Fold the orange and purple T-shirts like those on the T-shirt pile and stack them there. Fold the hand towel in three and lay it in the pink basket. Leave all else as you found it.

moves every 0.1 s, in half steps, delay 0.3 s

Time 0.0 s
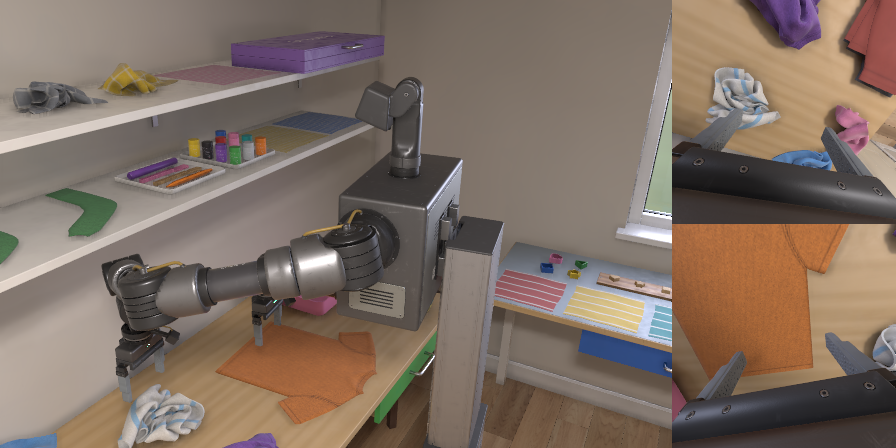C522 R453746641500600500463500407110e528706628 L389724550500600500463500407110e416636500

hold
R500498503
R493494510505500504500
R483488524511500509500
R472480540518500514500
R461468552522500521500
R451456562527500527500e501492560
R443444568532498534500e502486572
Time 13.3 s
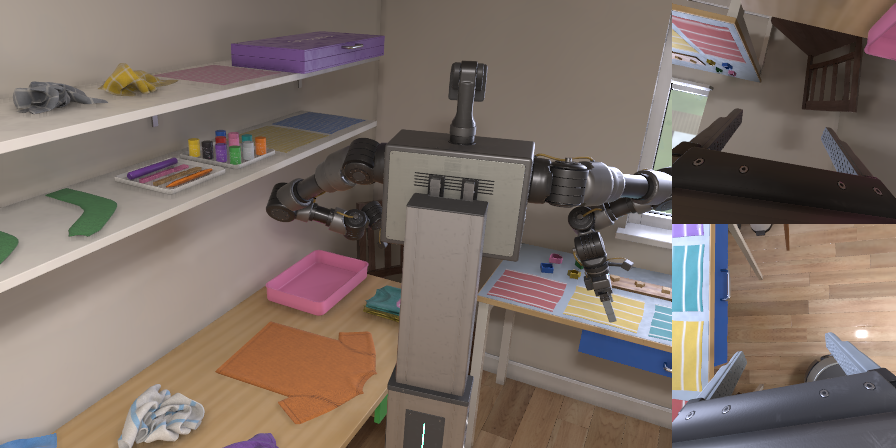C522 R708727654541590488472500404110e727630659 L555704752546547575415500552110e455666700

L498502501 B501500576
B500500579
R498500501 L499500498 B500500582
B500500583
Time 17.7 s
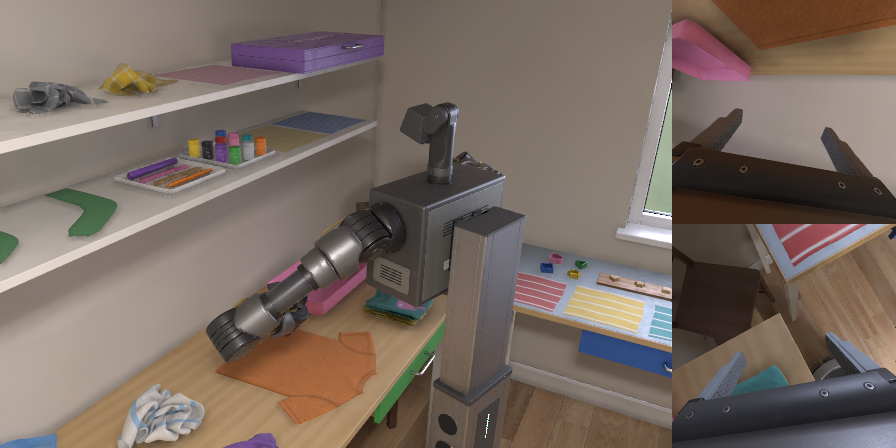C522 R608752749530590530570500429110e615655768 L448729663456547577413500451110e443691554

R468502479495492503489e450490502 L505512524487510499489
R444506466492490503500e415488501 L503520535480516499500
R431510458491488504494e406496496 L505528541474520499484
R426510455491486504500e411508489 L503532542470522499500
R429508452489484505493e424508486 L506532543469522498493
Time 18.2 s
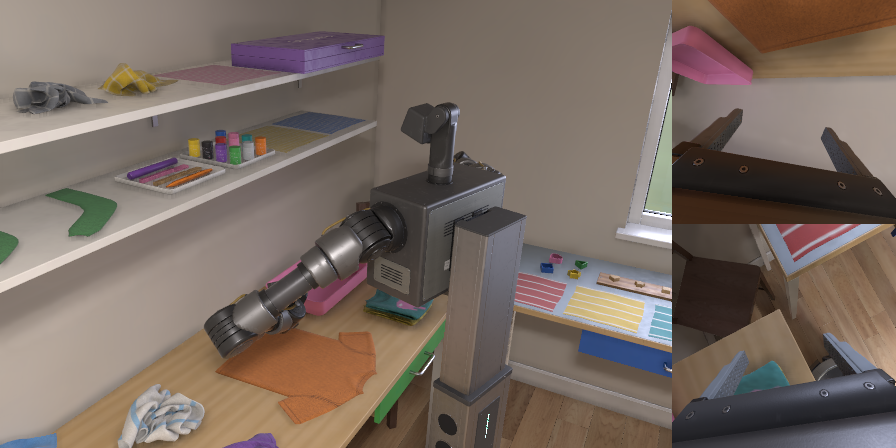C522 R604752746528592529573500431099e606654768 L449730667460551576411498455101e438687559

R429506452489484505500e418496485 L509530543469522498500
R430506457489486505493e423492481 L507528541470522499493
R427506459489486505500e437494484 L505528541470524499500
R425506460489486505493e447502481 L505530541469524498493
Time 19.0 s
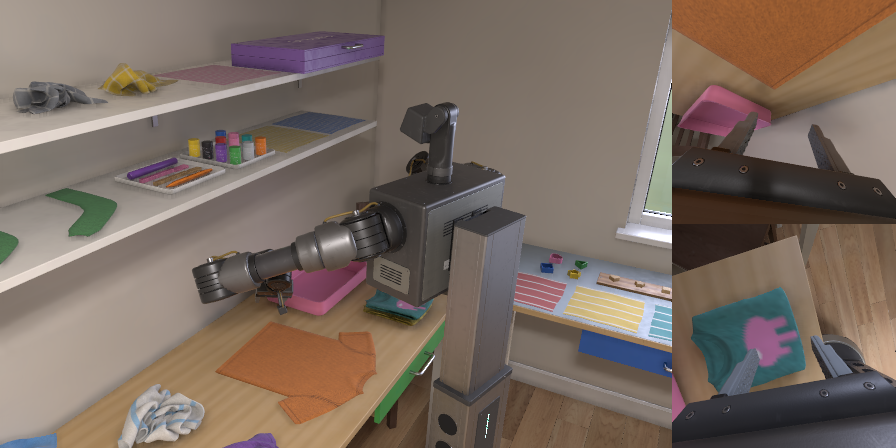C522 R574755729517596521585496448072e575654762 L450742684482579559402487488071e428671593

R426508452489486505500 L503530542470522499500
R426508452489484505494 L503530539472522498493
R425508450489484505500 L505526541472522498500
R425506453490486507493e456506470 L505524541471522501493
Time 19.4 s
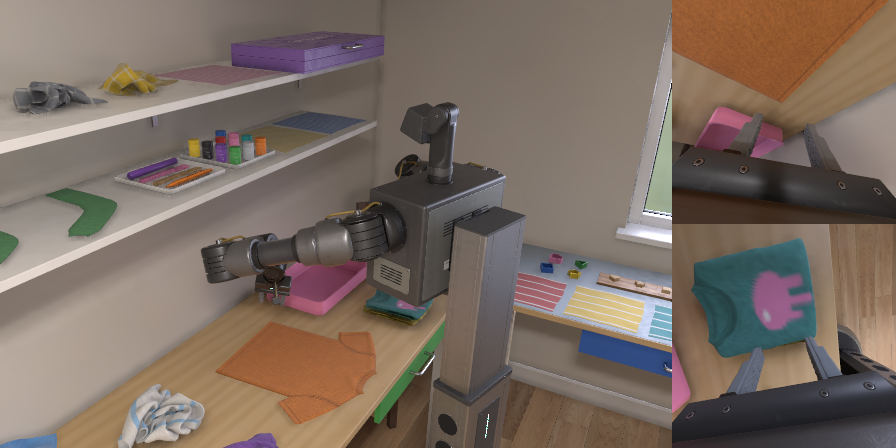C522 R558757719511598515590497457058e566656757 L451748693491590543401487506057e431668612

R425504453490486507500e458502471 L504524544471522501500
R426504455490486507493e460500472 L501524543471520501493
R426506455489486505500e465508471 L500526542471520501500
R429508455489484505496e466510470 L501524539473522500496
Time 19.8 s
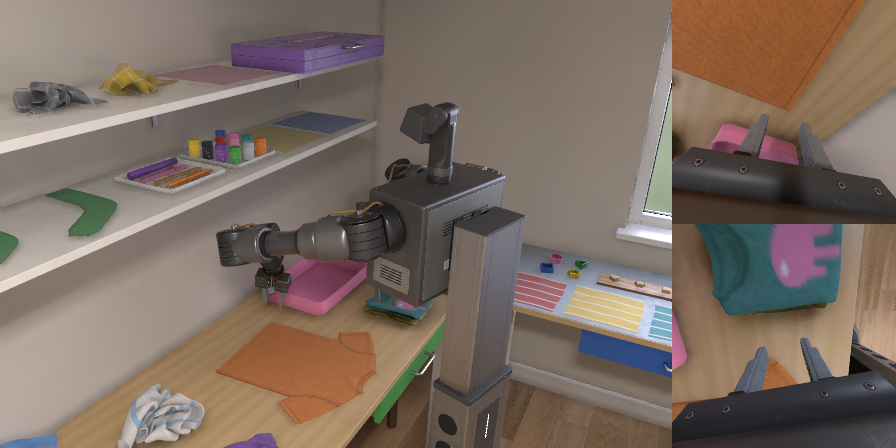C522 R543759709506599509595497468045e556658751 L451754701497597525403491524043e440665631

R442508463492486506500 L500520532477518499500
R457506474493490505500 L499512523483512500500
R477502485 L499506513491506501500
L501502504497502502500
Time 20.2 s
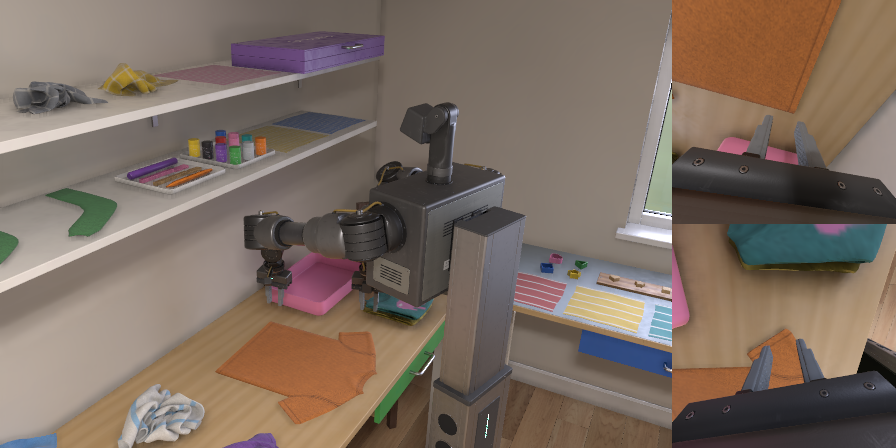C522 R528760700502600502598499478034e549659745 L452759709500600506408498540032e458665652

L497500500
hold
hold
hold
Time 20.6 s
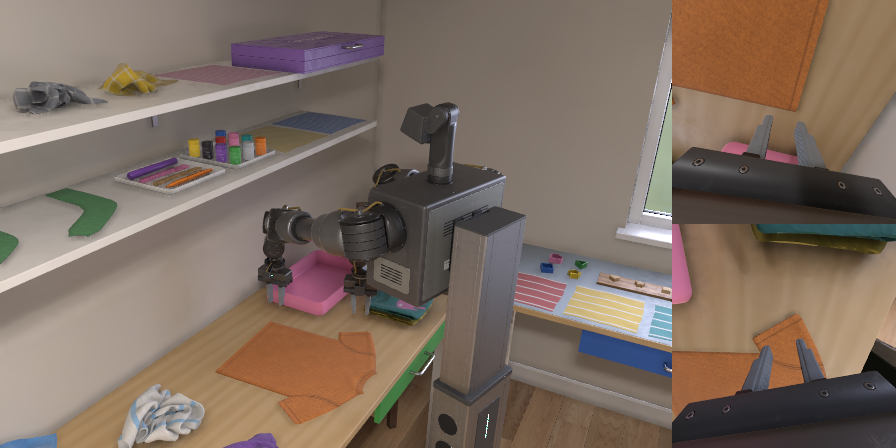C522 R524760698500600500598500481034e548660744 L452760712500600500410500544032e466665659

hold
R500500500
Le507514500
Le513522501
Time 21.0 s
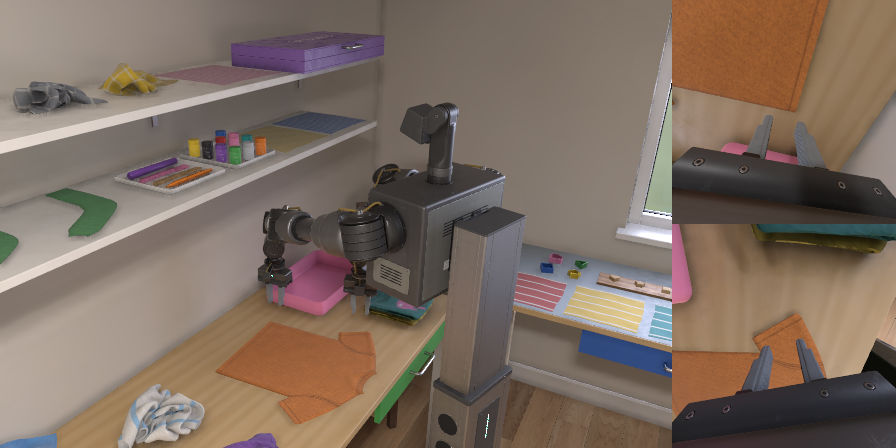C522 R524761698500600500598500481034e548660744 L452760712500600500410500544032e466665658

hold
Le507514500
hold
Le506516498
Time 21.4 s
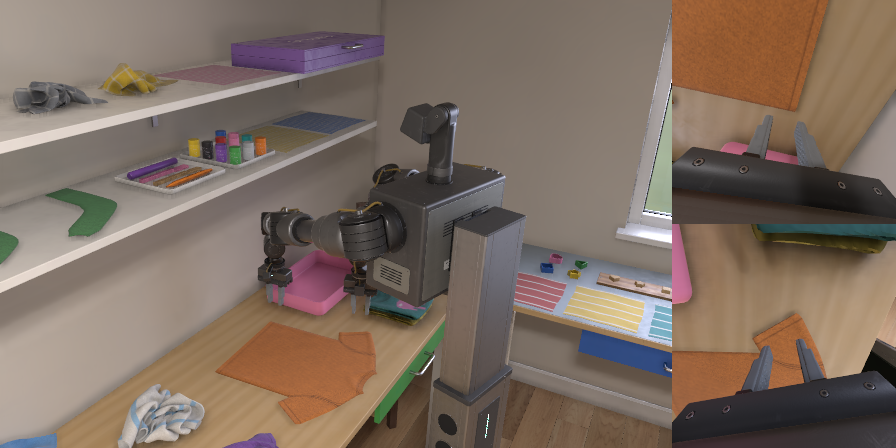C522 R524761698500600500598500481034e548660744 L452760712500600500410500544032e467668658

hold
Le497514492
Le492516489
Le492522486
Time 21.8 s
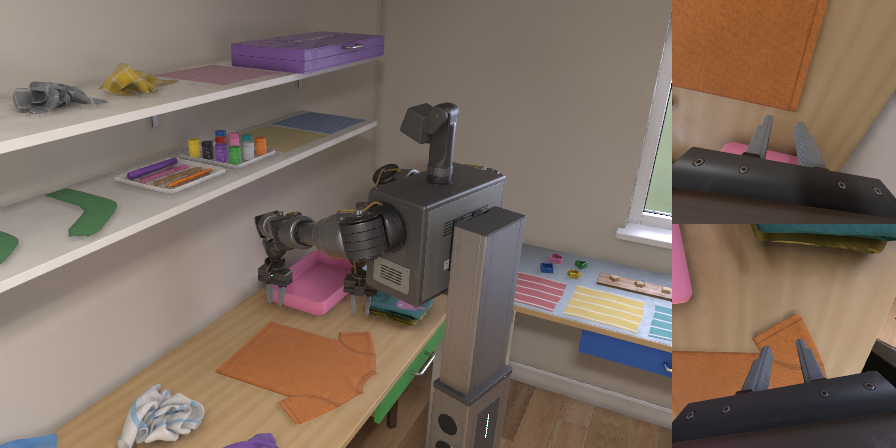C522 R524760698500600500598500481034e548660744 L452760712500600500410500544032e468671658

Le494522485
Le494524485
Le496528483
Le497530482
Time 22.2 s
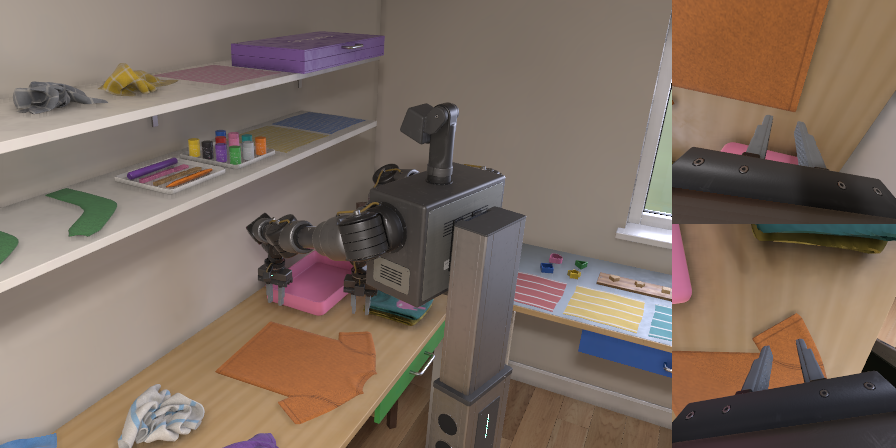C522 R524760698500600500598500481034e548660744 L452760712500600500410500544032e467674656

Le502532482
Le504536482
Le510538483
Le513540484
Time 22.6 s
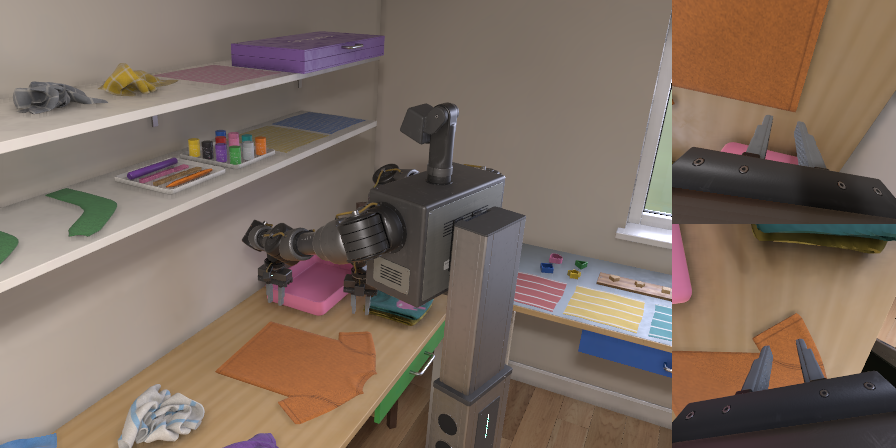C522 R524760698500600500598500481034e548660744 L452760712500600500410500544032e467680652

Le518542484
Le524544485
R500504500 L501504502e525540487
R502516499500498500500 L500518500e515526490
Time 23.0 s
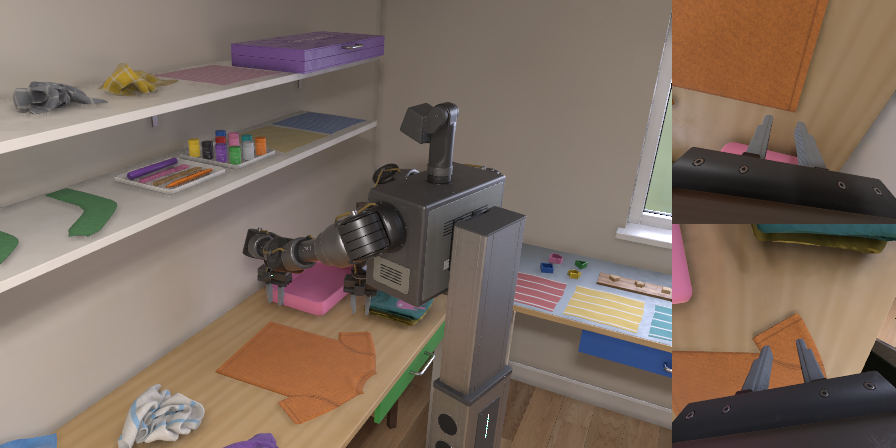C522 R524761698500600500598500481034e548660744 L451760712500600500410500544032e469688649

R502532499500496500500 L500534500e505514494
R503548500500494500500 L497548500
R504558502500492500500 L498558501
R507564503500492500500 L500564500
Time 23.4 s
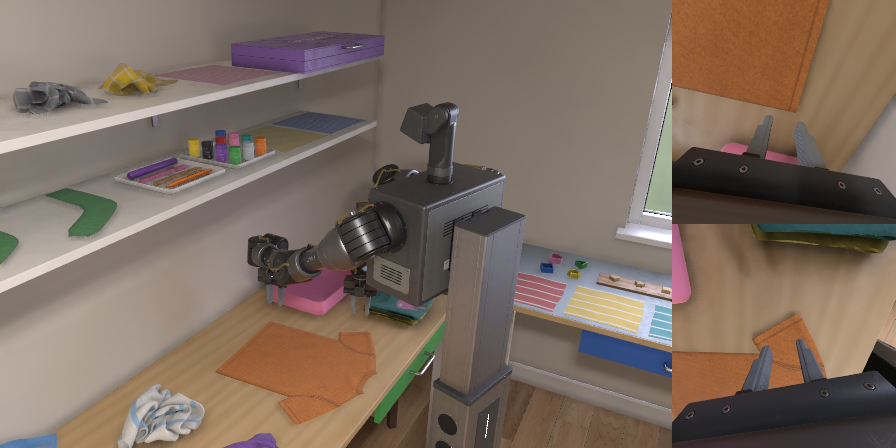C522 R524763698500600500598500482034e549662743 L452762712500600500410500544032e472693647

R506560501501494502500 L503562500
R503550498501494502500 L502552499
R500532497 L500536500
R499516498500498500500 L500518500
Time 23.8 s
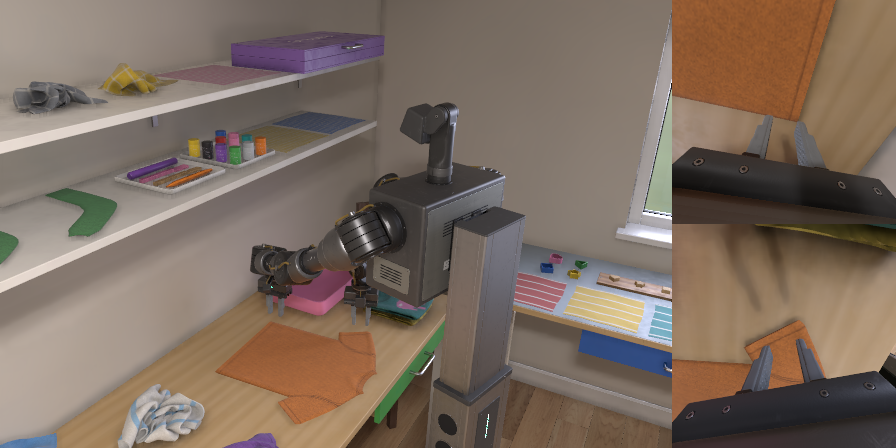C522 R525775698501600500599499487034e550672741 L451775712500600500410500544032e473693648

hold
hold
hold
R500500500 L500502500
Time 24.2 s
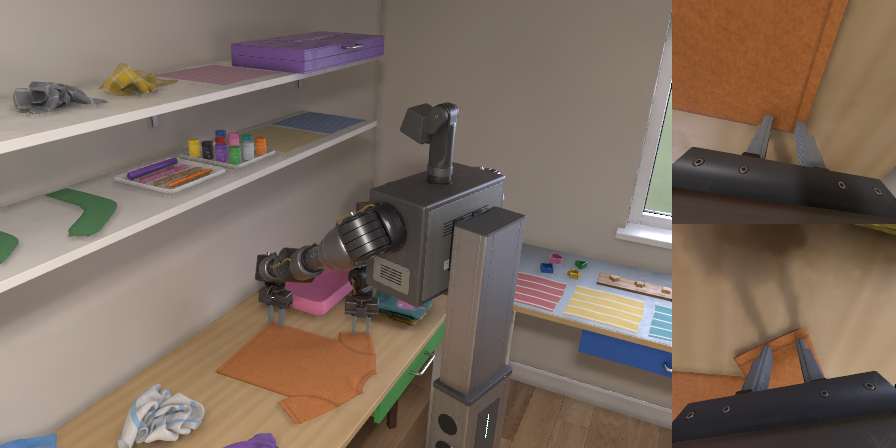C522 R525781698500600500599500490034e551675740 L452781712500600500410500544032e474693649

R500504500 L500504500
R500506500 L501506502
R500506500 L500506500
R500504500 L500506500
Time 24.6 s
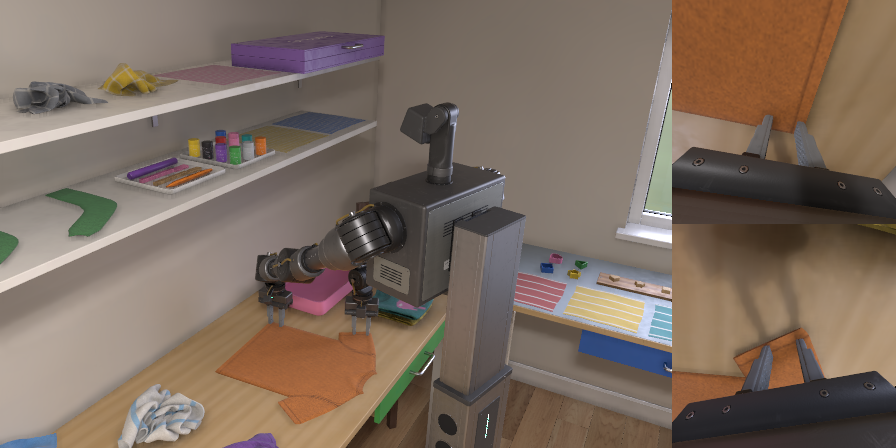C522 R525781698500600500599500490034e551675740 L452781712500600500410500544032e474693649

R500504500 L500508500
R500506500
R500506500500500500494 L502506499500500500495
R500506500
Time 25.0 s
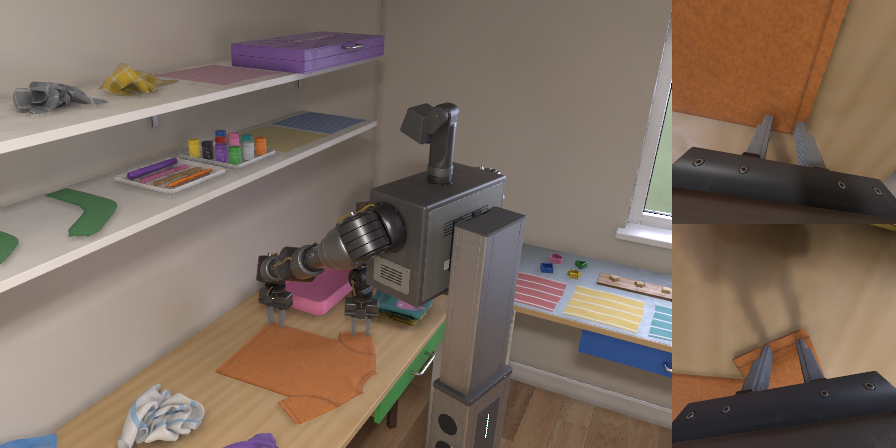C522 R525782698500600500599500489034e551676740 L452782712500600500410500544032e475692650

hold
hold
R503506500499500498494 L499506498499500498494
hold
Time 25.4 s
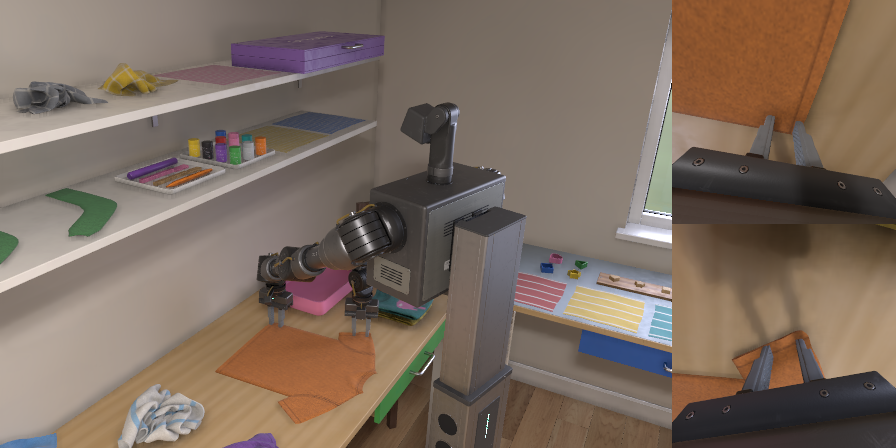C522 R525782698500600501599500489028e551676739 L452782712499600500410499544027e475692650

R501504502500500500494 L500506500500500500494
L502506499
R501506502500500500494 L500506497500500500495
L500508497
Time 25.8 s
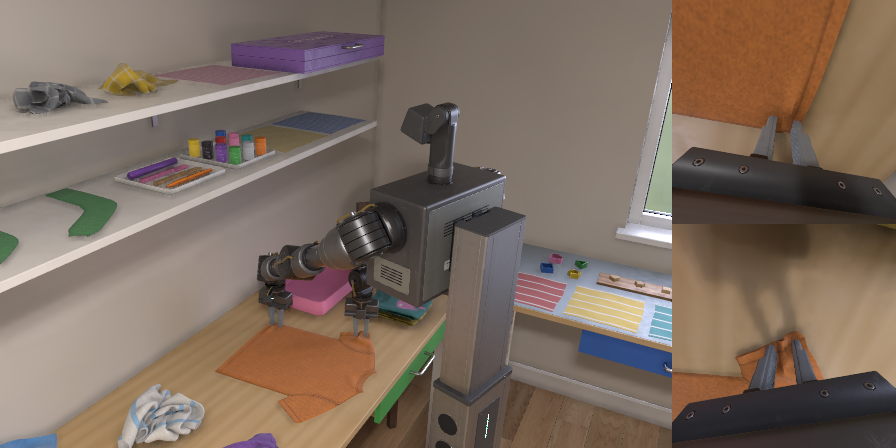C522 R525782698500600500599500489016e551676740 L452782712500600500410500544016e475691651

R501504502499500498497 L500506497499500498497
hold
R500506500499500498497
L500508497
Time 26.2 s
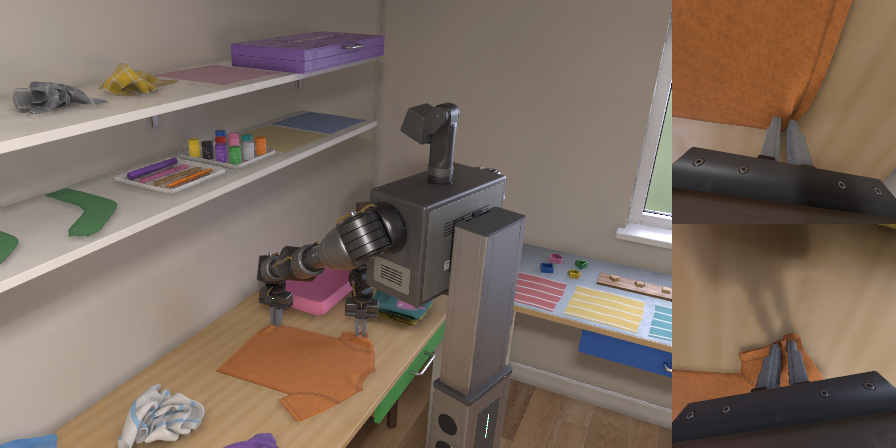C522 R525782698500600500599500489007e551676740 L452782712499600500410499544006e475692650

L500508497500500500495
hold
R503504500
R503504500500500500490
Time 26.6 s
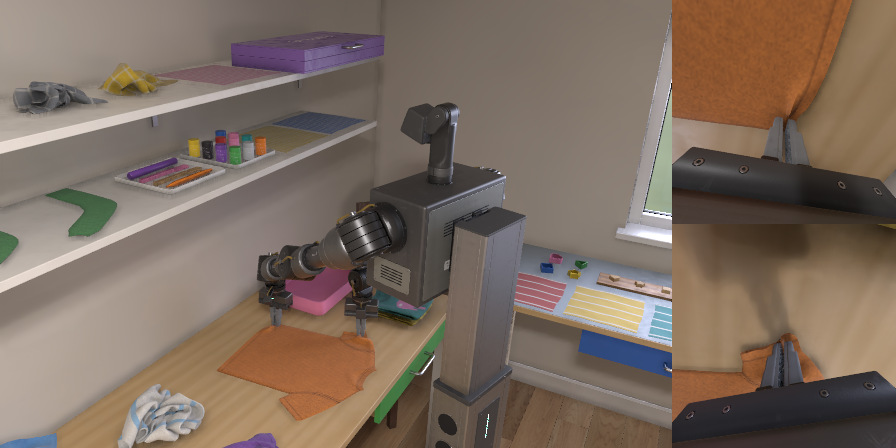C522 R525782698500600500599500489003e551676740 L452782712500600500410500544002e475691651

hold
L500506497
R500506500
hold
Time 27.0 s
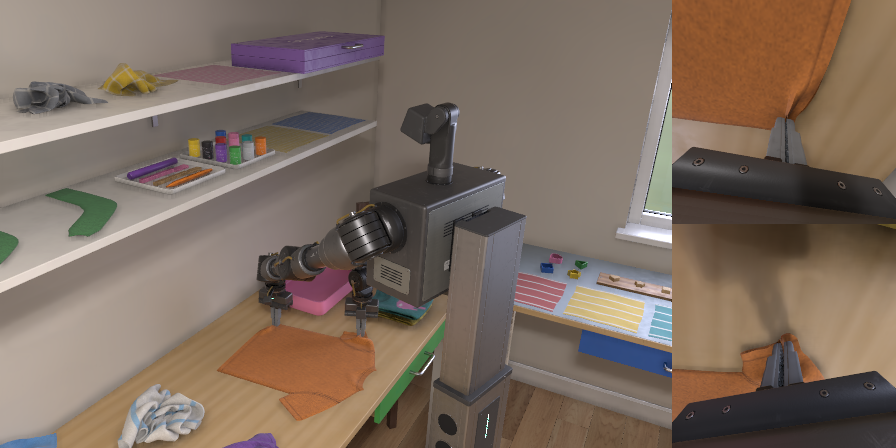C522 R525782698500600500599500489003e551676740 L452782712500600500410500544002e475692650

hold
R501500502 L502504499502500499500
R501494502502498499500 L500500500503500500500
R497480502503500498500 L500494500506500501500
R492464499503500498500 L500486497510500503500
R487454492505500497500 L499480496512500504500
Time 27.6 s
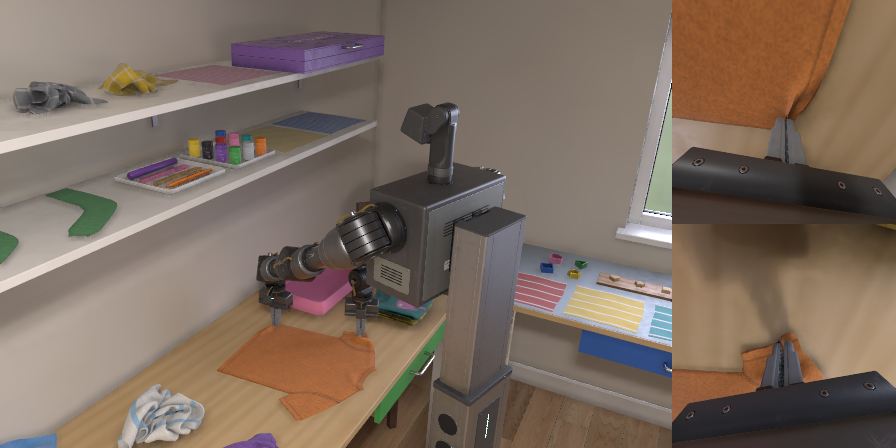C522 R525782698500600501599500490003e551676740 L452782712499600501410499544001e474693649

R483450483505500497500 L497476492513500505500
R480450475506500498500 L496474491513500505500
R478454472506500498500 L494474487513500505500e491530457
R475460469508500497500 L491474484513502505500e490528458
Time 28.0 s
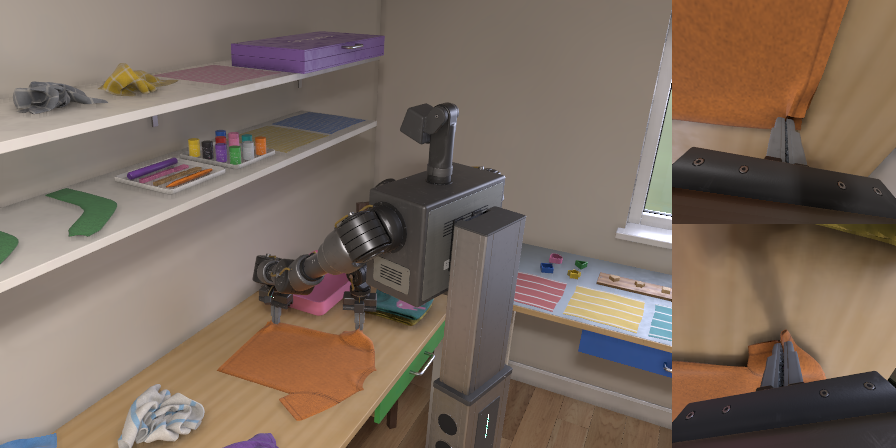C522 R523773696502600503599499490003e547670738 L451778712497600509410493544001e473701641

R473464465507500495500 L490478483513502505500
R471466459505500497500 L489480478512502504500
R470466458505500497500 L489482478512502504500
R474472453506500498500 L491484477512500504500
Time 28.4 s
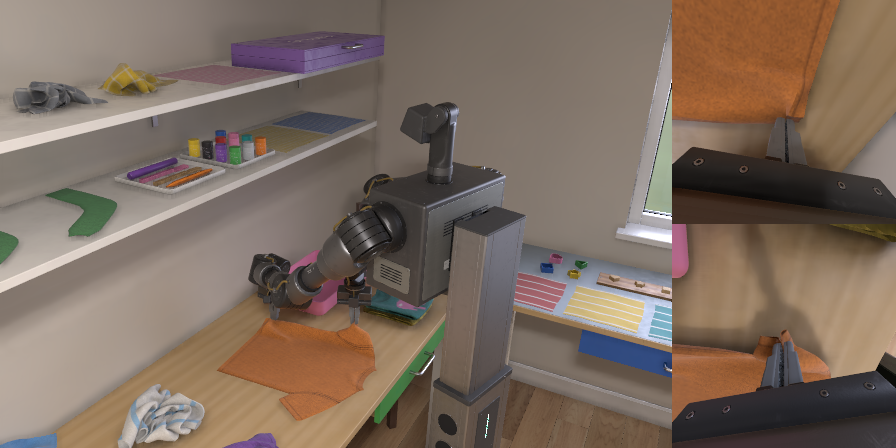C522 R518765690503600508599497490003e538665731 L450773709493598518411485544001e471708631

R478480452506500498500e461480445 L493488476511500505500
R480488455e462478443 L492492479511502505500
R484494464503500498500e468472452 L493496483508502504500
R491498480
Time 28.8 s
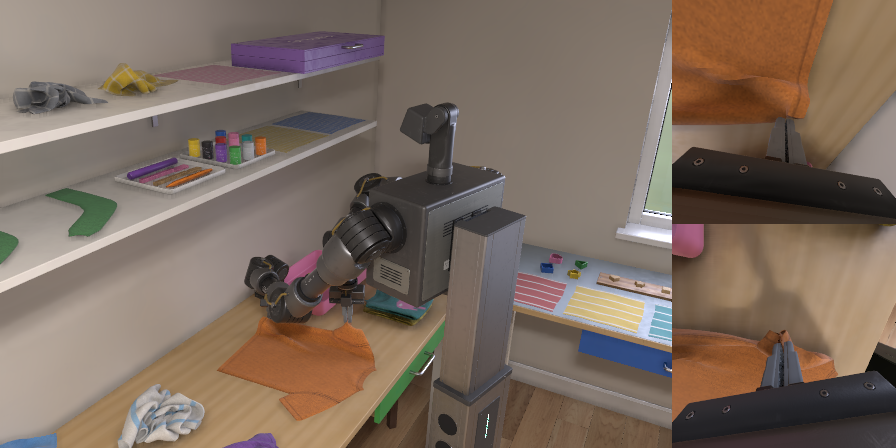C522 R512759681505599512599496489003e530661721 L448769704490596527412479543001e471713623

R495498493 L499500498503500500500
hold
hold
hold
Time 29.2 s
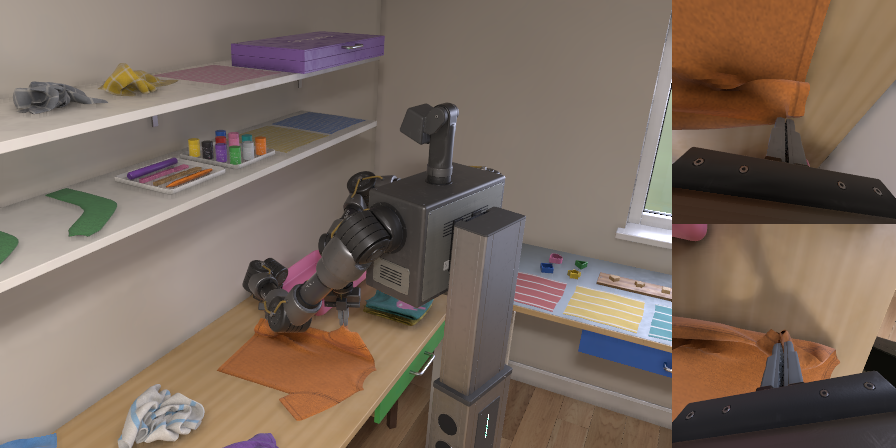C522 R510758676506599513599495489003e526658714 L447769702489595531413476542001e471715618

hold
hold
hold
hold
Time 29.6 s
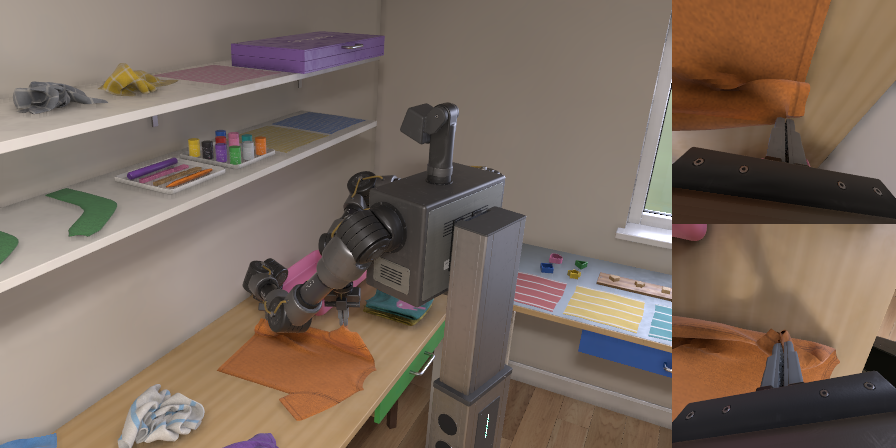C522 R510758676506599513599495489003e526658714 L447769702489595531413476542001e471715618

R501500502 L501500502 B500500501
R501500502 L501500502 B500500502
R501500502 L502500503 B500500505
R502500503500502500500 L505498507500502500500 B500500508
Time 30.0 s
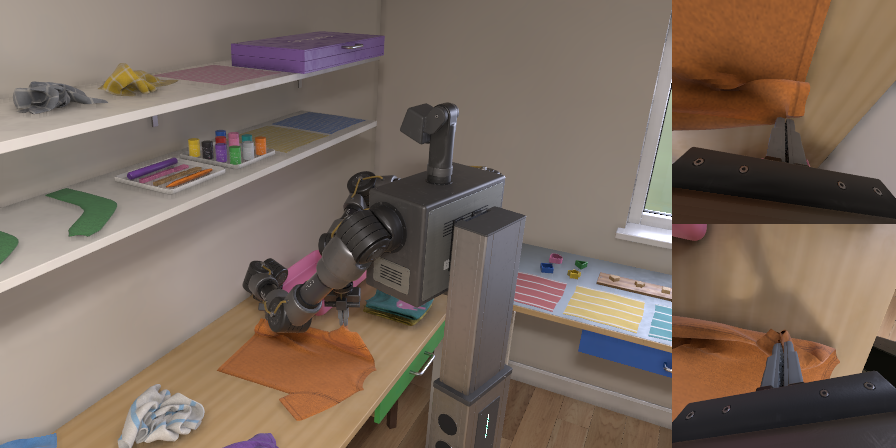C522 R510758676506599513599495489003e526658714 L447769702489595531413476542001e471715618

R505500504 L506498508 B500500510
R506500505500504500500 L508500511500504500500 B500500512
R509500509500504500500 L510500515 B500500515
R510500510500504500500 L512500521500504500500 B500500517
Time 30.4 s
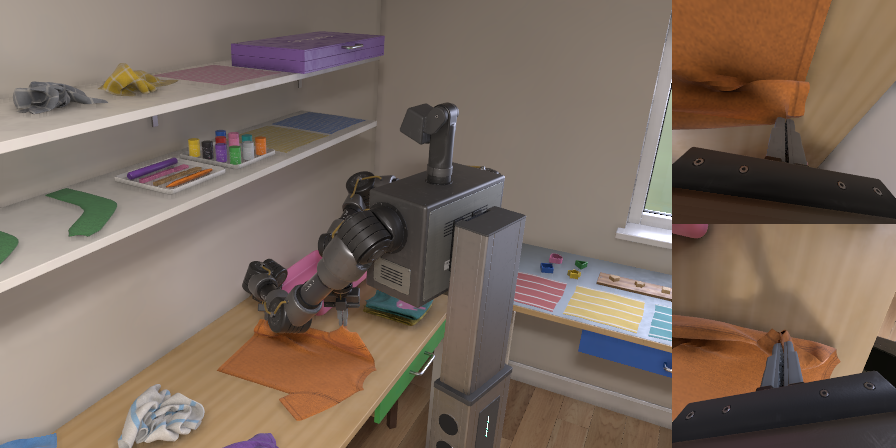C522 R509758675506599513599495491003e524658714 L446769700489595531412476541001e471715617

R511500512500504500500 L515500524500506500500 B500500519
R512500514500506500500 L520500528500506500500 B500500520
R514500517500508500500 L522498531501506502500 B500500522
R516500518500508500500 L523498535501508502500 B500500523
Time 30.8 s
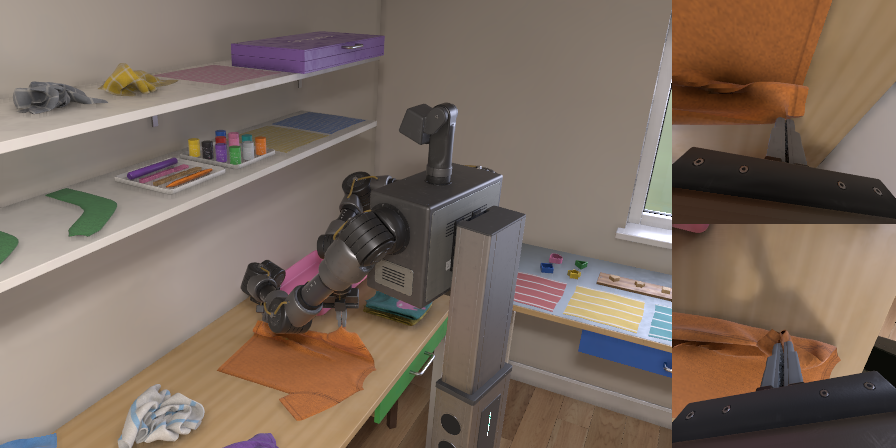C522 R508758674505599513600496493003e520658714 L444769698488595530411476540001e471713615

R518500519500508500500 L522498538500508500500 B500500524
R518500522500508500500 L526500540500508500500 B500500523
R518500522500508500500 L526500540500510500500 B500500524
R519500523502510499500 L527500542500510500500 B500500524
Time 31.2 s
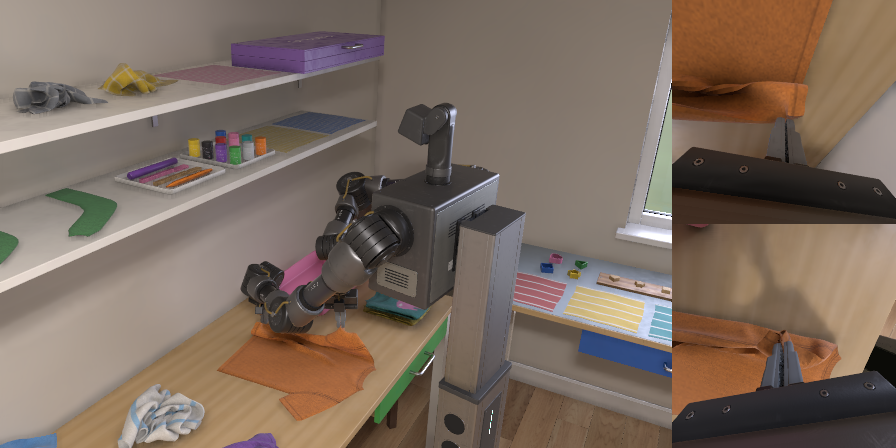C522 R507758673505599513600496494003e516658714 L443769696488595530411476539001e472711613

R519500520502510499500 L527498542500510500500 B500500523
R519500520499510498500 L527498542500508500500 B500500522
R518498522499508498500 L525498541500508500500 B500500521
R518498522500508500500 L523500540500508500500 B500500520
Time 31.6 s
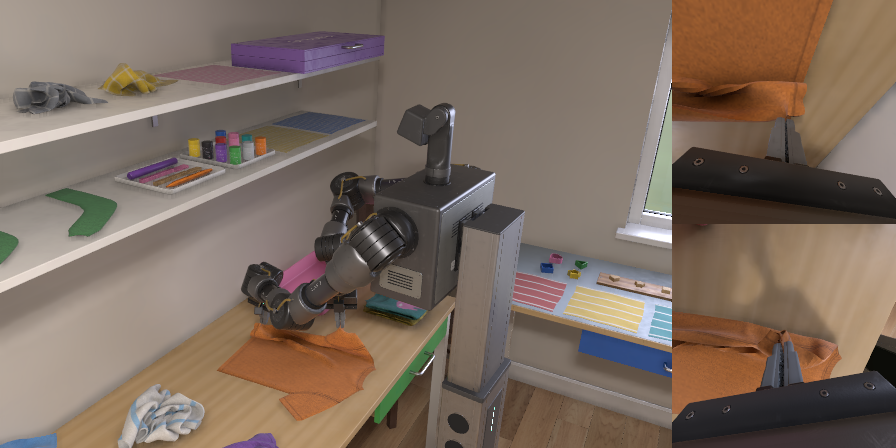C522 R507758673505599514600496494003e511659714 L443769696488595530411476539001e473708612

R517500520500508500500 L523500540501508502500 B500500518
R517500517500508500500 L524500534501508502500 B500500516
R514500517500508500500 L522498534502508499500 B500500514
R513500515500506500500 L518498529500506500500 B500500512
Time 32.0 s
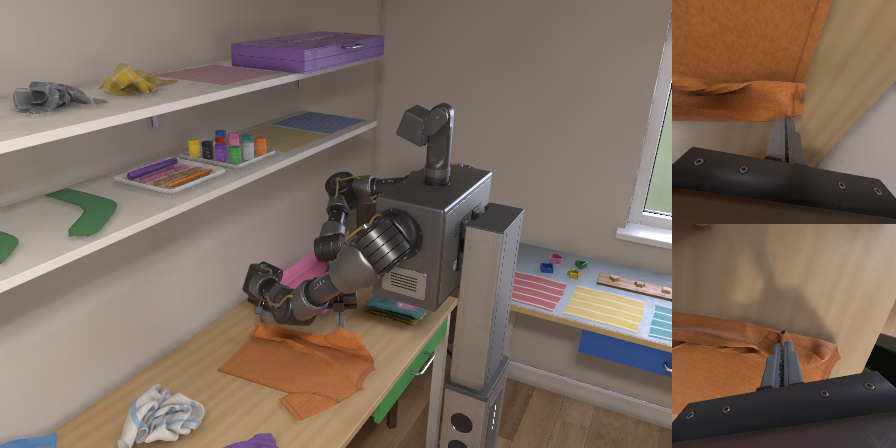C522 R507758673505599513600495494003e507659716 L443769696488595530411476538001e475705613

R512500514500506500500e504494512 L516500526500506500500 B500500509
R511500512 L515500521 B500500506
R509500509500504500500 L513498518500504500500 B500500504
R507500507 L510498515
